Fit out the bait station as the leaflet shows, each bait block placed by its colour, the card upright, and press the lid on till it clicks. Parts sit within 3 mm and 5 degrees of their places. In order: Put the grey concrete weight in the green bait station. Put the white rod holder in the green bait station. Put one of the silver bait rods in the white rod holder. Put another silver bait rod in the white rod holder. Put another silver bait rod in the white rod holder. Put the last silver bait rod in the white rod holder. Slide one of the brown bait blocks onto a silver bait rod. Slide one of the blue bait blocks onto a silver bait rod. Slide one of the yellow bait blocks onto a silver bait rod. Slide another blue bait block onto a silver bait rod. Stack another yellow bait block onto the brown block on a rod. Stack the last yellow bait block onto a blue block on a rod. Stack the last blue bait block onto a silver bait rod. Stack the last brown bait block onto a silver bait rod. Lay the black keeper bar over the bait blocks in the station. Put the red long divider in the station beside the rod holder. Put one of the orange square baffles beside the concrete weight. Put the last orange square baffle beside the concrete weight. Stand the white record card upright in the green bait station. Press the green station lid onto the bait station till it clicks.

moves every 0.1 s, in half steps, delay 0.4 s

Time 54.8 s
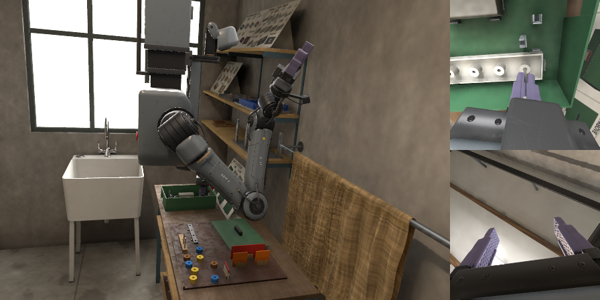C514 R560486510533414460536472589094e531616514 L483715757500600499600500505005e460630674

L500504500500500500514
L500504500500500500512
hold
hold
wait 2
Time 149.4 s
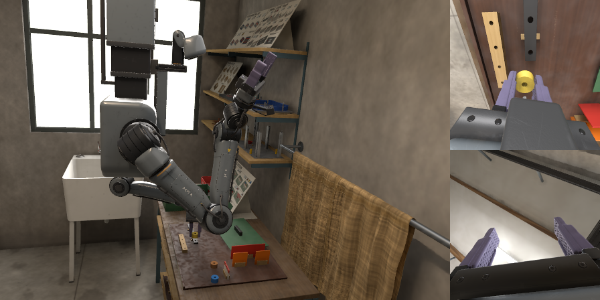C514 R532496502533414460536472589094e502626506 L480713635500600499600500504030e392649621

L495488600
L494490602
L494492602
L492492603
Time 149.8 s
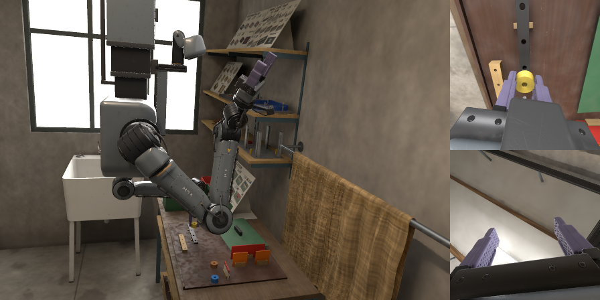C514 R532496502533414460536472589094e502626506 L478711655500600499600500504030e397650616

L491490604
L488488607
L486488606
L486488603
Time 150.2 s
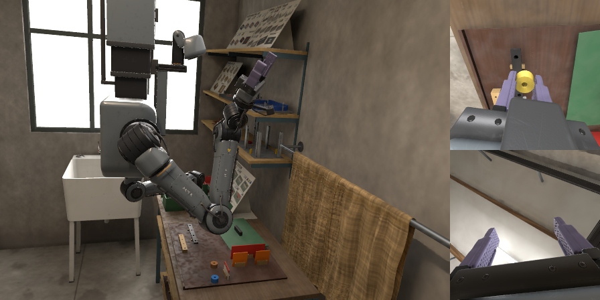C514 R532496502533414460536472589094e502626506 L476709680500600499600500504030e411653621

L488486601
L489486603
L491488604
L491490604
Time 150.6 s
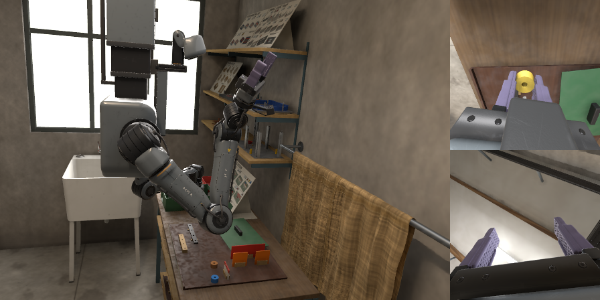C514 R532496502533414460536472589094e502626506 L474707701500600499600500504030e419653629

L489490603
L489492603
L490496597
L492504576
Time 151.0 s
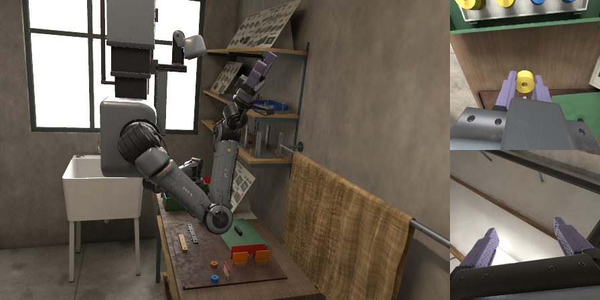C514 R532496502533414460536472589094e502626506 L471704727500600499600501504030e430648648

L494512549501500499500
L498512521
L500504506
hold
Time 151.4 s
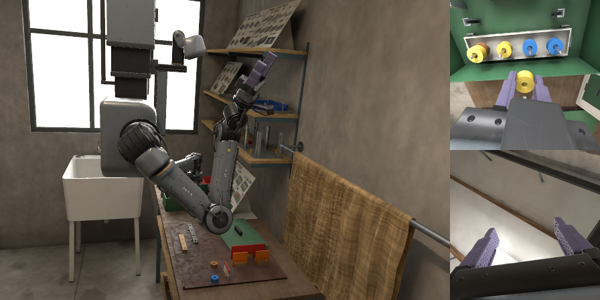C514 R532496502533414460536472589094e502626506 L469703748500600499600500504030e436640665

hold
B501500500
B510501500
B524503500
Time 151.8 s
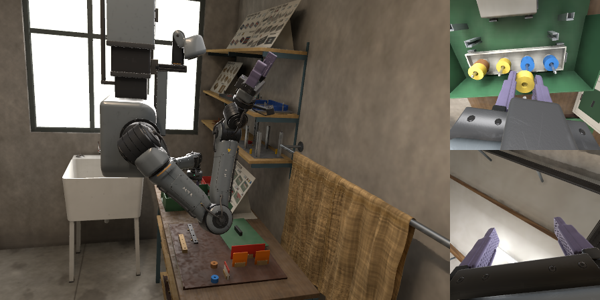C514 R532496502533414460536472589094e502626506 L469705753500600499600500504030e437638668

B535504500
B536503500
B525502500
hold
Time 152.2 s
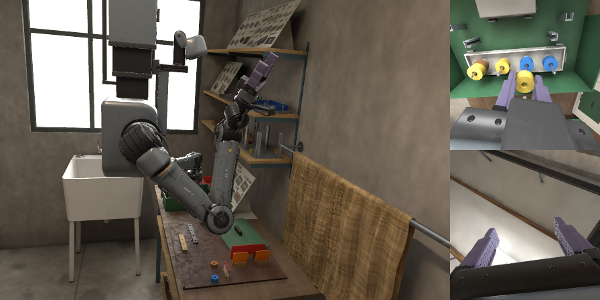C514 R536496503533414460536472589094e507626507 L472705754500600499600500504030e441638669

hold
hold
hold
hold
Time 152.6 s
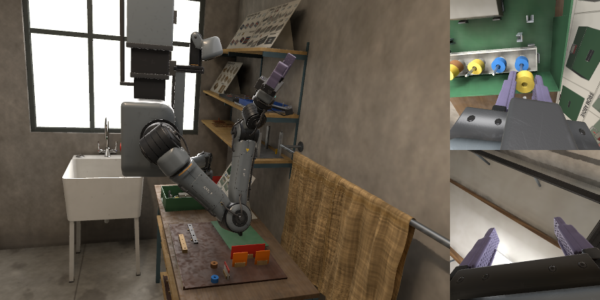C514 R547496506532414460536472589094e518626510 L485704757500600499600500504030e452638673

hold
L497510500
L497520500
L500522500
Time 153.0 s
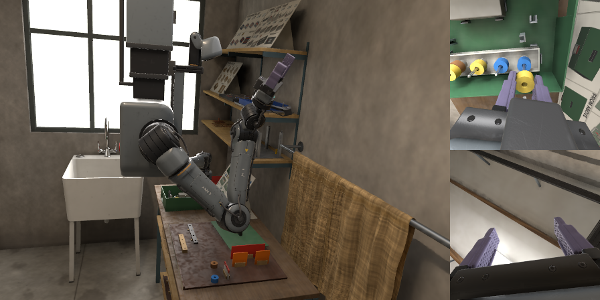C514 R546496506533414460536472589094e517626510 L483705757500600499600500504030e451638672

L501520501
L500520500
L499520501
hold
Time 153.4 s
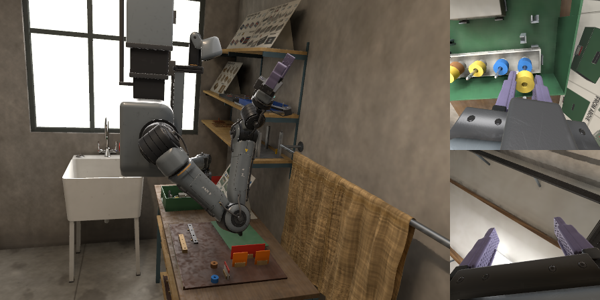C514 R546496506533414460536472589094e517626510 L483707757500600499600500504030e451638672

L500502500
hold
hold
hold
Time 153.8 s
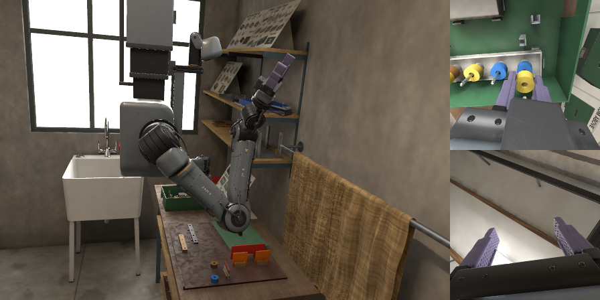C514 R546496506533414460536472589094e517626510 L483712757500600499600500504030e452637674

hold
hold
L499500501
hold
L500500500
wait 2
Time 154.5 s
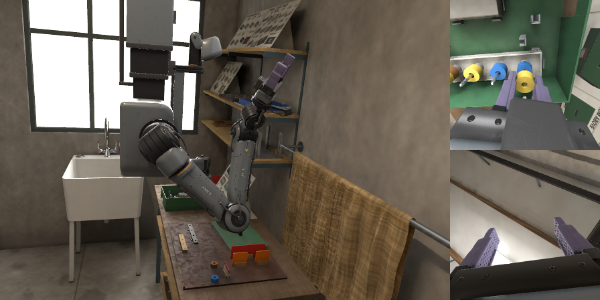C514 R546496506533414460536472589094e517626510 L483712757500600499600500504030e452637674

L501514501
L501528501
L501530501
L501522501500500500514
L500512500500500500510
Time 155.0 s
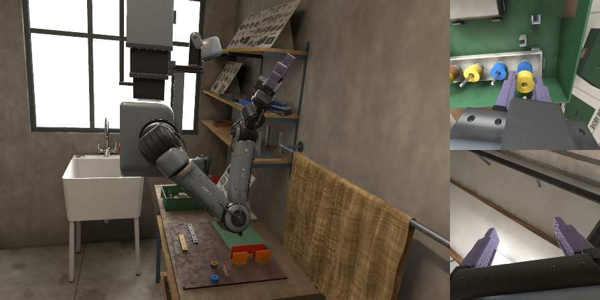C514 R546496506533414460536472589094e517626510 L483713757500600499600500504030e452636674

hold
hold
hold
hold
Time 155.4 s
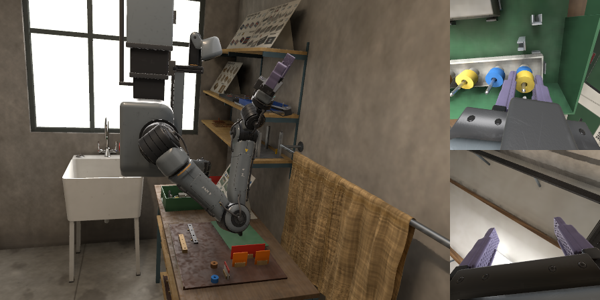C514 R546496506533414460536472589094e517626510 L483718758500600499600500504030e453635676

hold
hold
L500476500
L502452496500500500508
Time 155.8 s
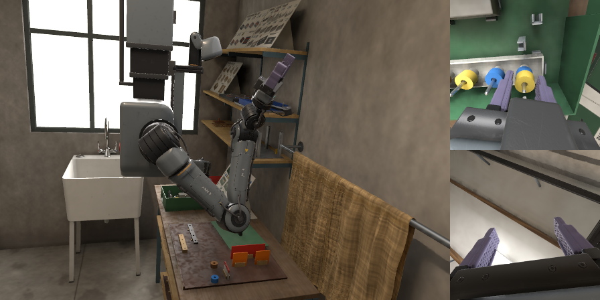C514 R546496506533414460536472589094e517626510 L483718757500600499600500504040e453635676

L504442469
L506448437500502500500
L507472408
L511492394500502500500
L512502390499504501500
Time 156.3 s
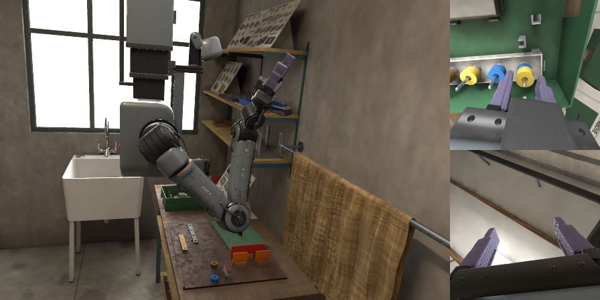C514 R546496506533414460536472589094e517626510 L483711757500600500600500504040e451639671

L514506389497504500500
L515506390499504499500
L515508387499504501500
L517508389499504501500
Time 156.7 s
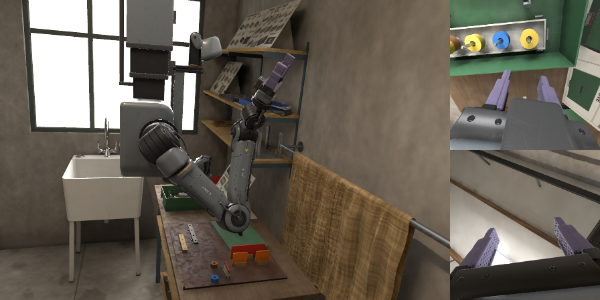C514 R546496506533414460536472589094e517626510 L485705736500600500600500503048e444649652

L518508390500504500500
L518508390499504499500
L518506390497506500500
L515506393499506501500
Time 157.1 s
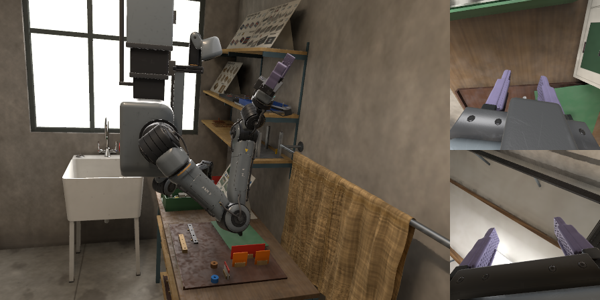C514 R546496506533414460536472589094e517626510 L488707712500600500600500499048e435653635

L512506396500504500500
L509506396499504499500
L511504394499506499500
L514502394500506500500
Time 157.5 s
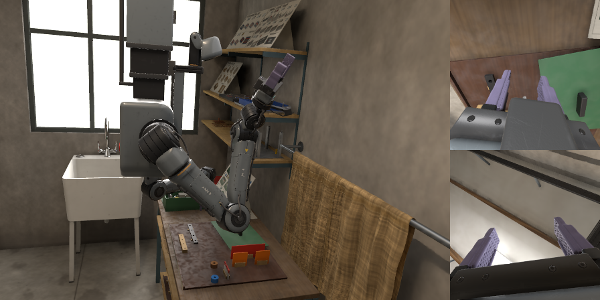C514 R546496506533414460536472589094e517626510 L492708691500600499600500496048e427653627

L515500393500506500500
L515502393
L515506390497504500500
L517508392497506500500
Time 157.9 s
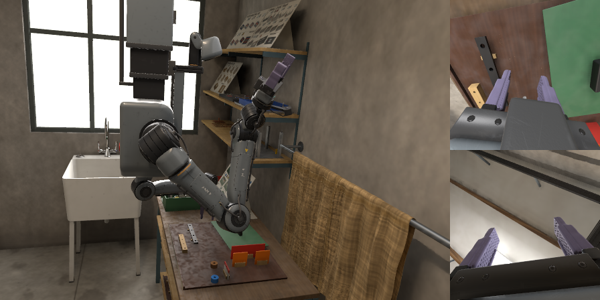C514 R546496506533414460536472589094e517626510 L495709664500600500600500492048e413651623

L518506390500506500500
L517504392500506500500
L518504393
L517504392497504500500
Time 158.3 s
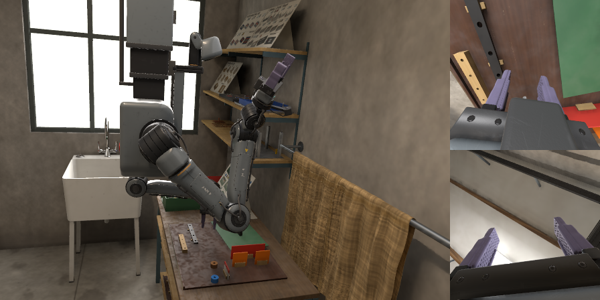C514 R546496506533414460536472589094e517626510 L498710640500600499599500488048e409650629

L515504393499506499500
L517502392500504500500
L518502393499504501500
L519500392497504500500
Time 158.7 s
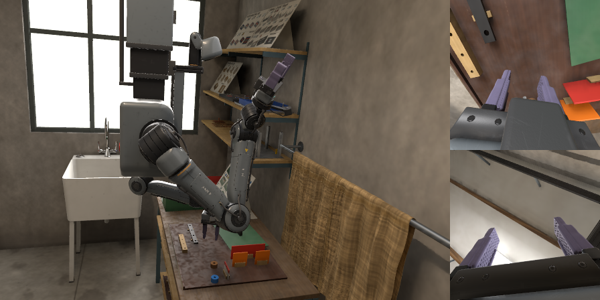C514 R546496506533414460536472589094e517626510 L501711615500600500599500485048e416651636

L515502390499504499500
L514506392500504500500
L513512400
L510518423
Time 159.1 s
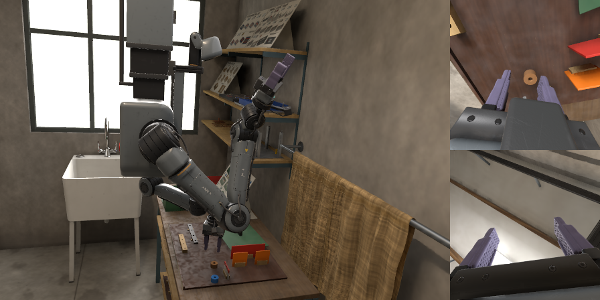C514 R547496506533414460536472589094e517626510 L504712592500600500598500481048e429653633

L505524452
L504518480499502499500
hold
hold
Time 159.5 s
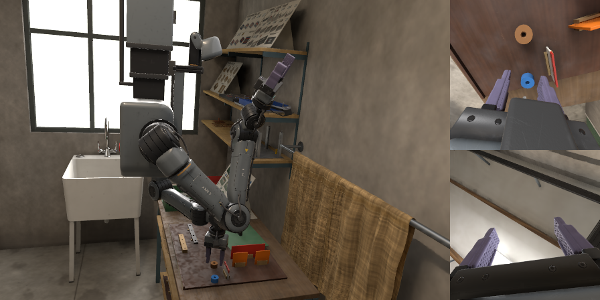C514 R547496506533414460536472589094e517626510 L507714569500600500598500479048e439653622

hold
L500512500
L501526499
L499536499500500503500
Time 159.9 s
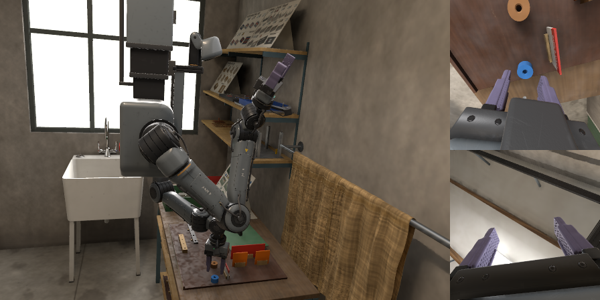C514 R546496506533414460536472589094e517626510 L508717565500600499598500478048e439653620

L500542500
L501538501
L500526500
L500512500
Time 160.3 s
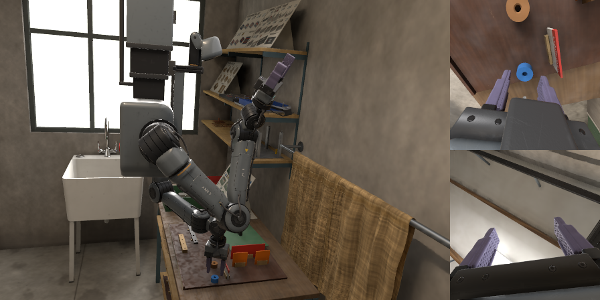C514 R546496506533414460536472589094e517626510 L508720564500600499598500478048e438652617

hold
hold
L500500500500498500460
L500500500500498500460
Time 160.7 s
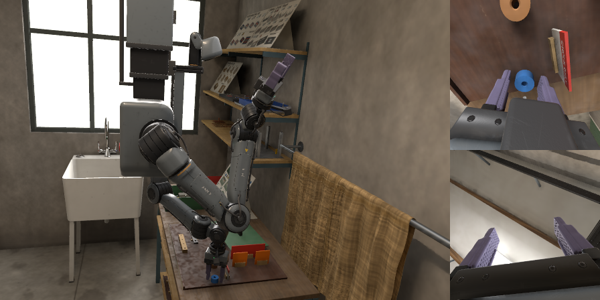C514 R546496506533414460536472589094e517626510 L508728565499600499598501478048e438652614

L500500500500500500460
L500500500500500500460
L499500501500500500468
hold
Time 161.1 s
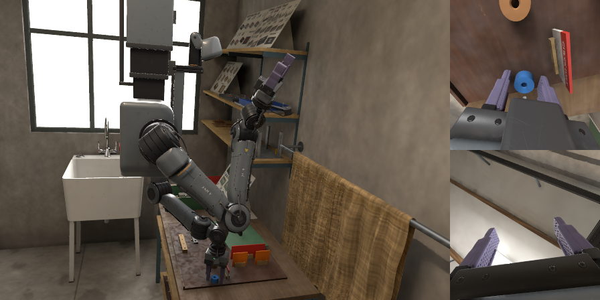C514 R546496506533414460536472589094e517626510 L508728565499600499598501479044e438652614

L500500500
hold
hold
hold
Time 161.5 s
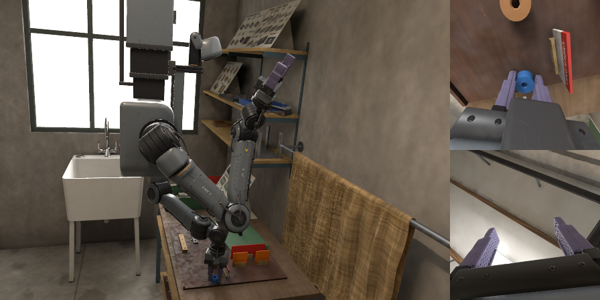C514 R546496506533414460536472589094e517626510 L508728565499600499598501479031e438652614

hold
L501478501
L500454508
L502442537
L502444569
L501458595
L498476606
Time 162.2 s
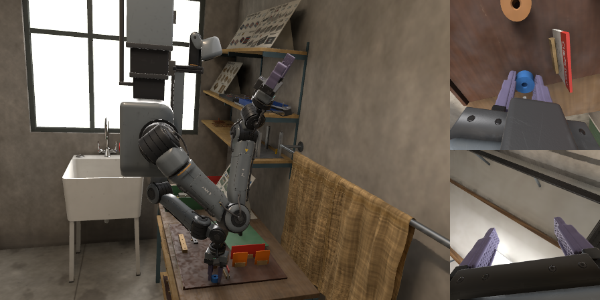C514 R546496506533414460536472589094e517626510 L508724565499600499598501479031e438652617

L495488609
L493494610
L495496609501500499500
L495496609
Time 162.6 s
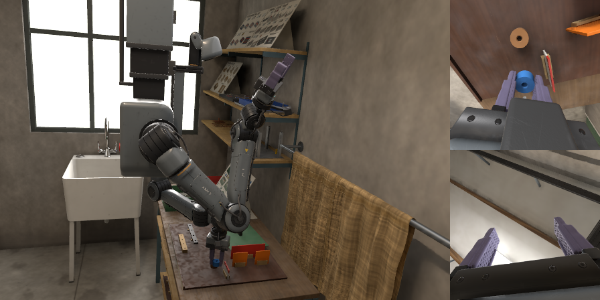C514 R547496506533414460536472589094e517626510 L508714581499600499598501479031e432653629

L491494607
L485494607
L481494605
L481494605
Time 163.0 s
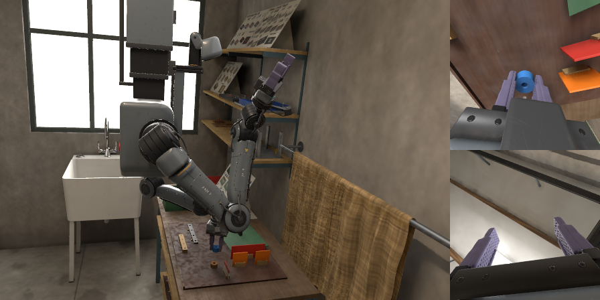C514 R546496506533414460536472589094e517626510 L507712605500600499598500479031e422652633

L479496604e478496471
L478496603e487498466
L475496602
L475494605
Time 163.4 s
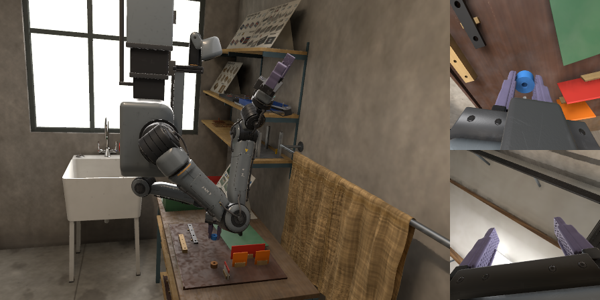C514 R546496506533414460536472589094e517626510 L504711629500600499598500479031e414651630

L475492605
L472490605
L468492606
L465492606
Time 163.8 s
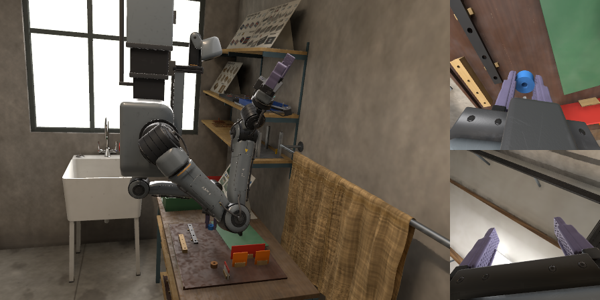C514 R546496506533414460536472589094e517626510 L498710652500600499598500479031e413651622

L464492605
L462492603
L460494603
L458494602
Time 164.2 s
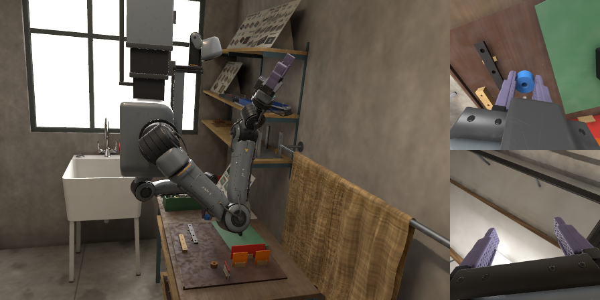C514 R546496506533414460536472589094e517626510 L492708675500600499598500479031e421652620

L458494599
L458492599
L456494596
L453496593
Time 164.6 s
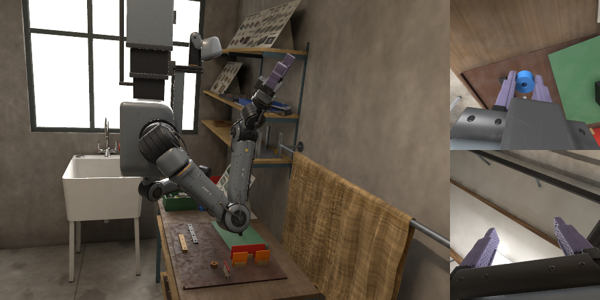C514 R546496506533414460536472589094e517626510 L483706698500600499598500479031e430653626

L449494592
L446492591
L444494593
L447500587
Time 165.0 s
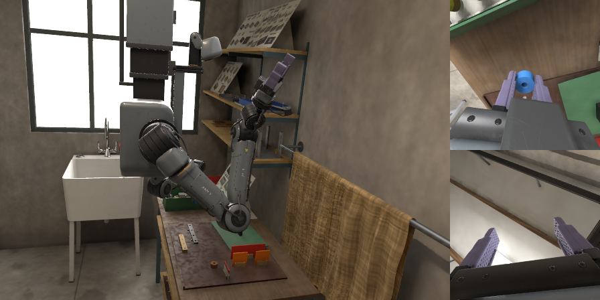C514 R546496506533414460536472589094e517626510 L473705720500600499598500479031e436652639

L459508568
L473514547
L487512521
L497504506
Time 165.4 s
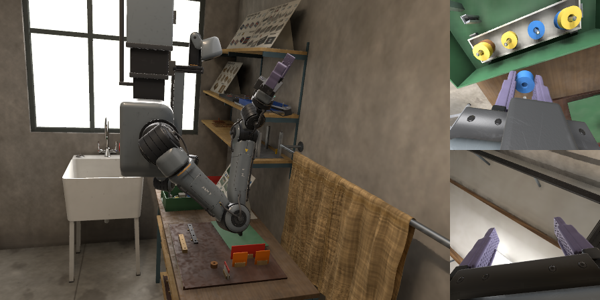C514 R546496506533414460536472589094e517626510 L461704740500600499598500479031e439649654

hold
hold
L501506499
L501514499
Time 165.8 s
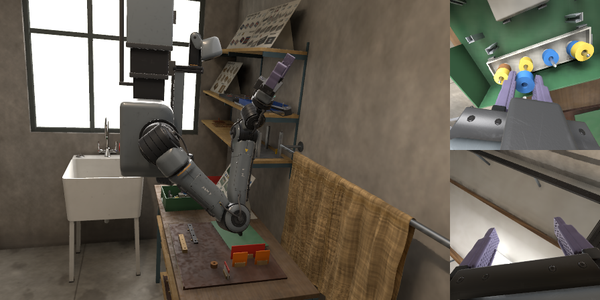C514 R546496506533414460536472589094e517626510 L456706749500600499598500479031e439647659

L501516499
L500514500
L500516500
L500516500
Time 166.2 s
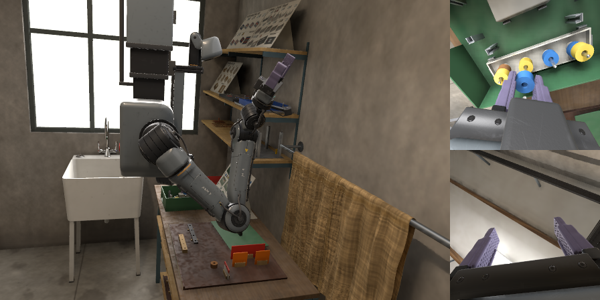C514 R546496506533414460536472589094e517626510 L456707749500600499598500479031e439647659

L499510501
hold
hold
hold
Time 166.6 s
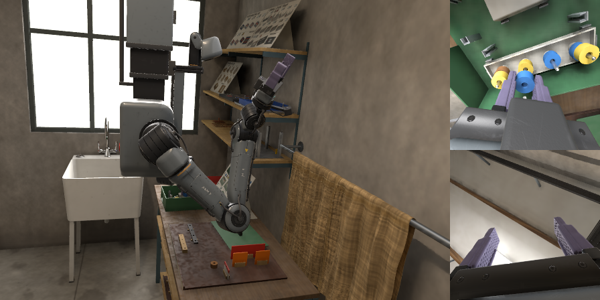C514 R546496506533414460536472589094e517626510 L456711749500600499598500479031e439647659

L504514499
L506528500
L506530500
L501524499500500500515
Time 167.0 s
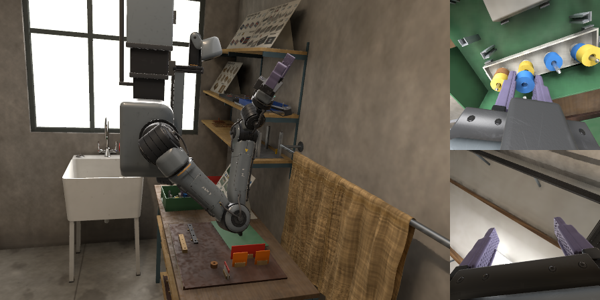C514 R546496506533414460536472589094e517626510 L456712749500600499598500479031e439647660

L499512499500500500509
L499502501
hold
hold
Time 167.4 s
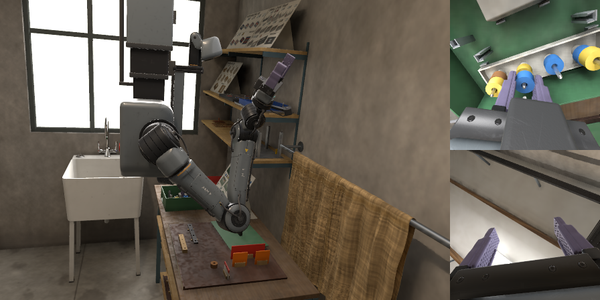C514 R546496506533414460536472589094e517626510 L457717749500600499598500479031e440646661

hold
hold
hold
L501478499
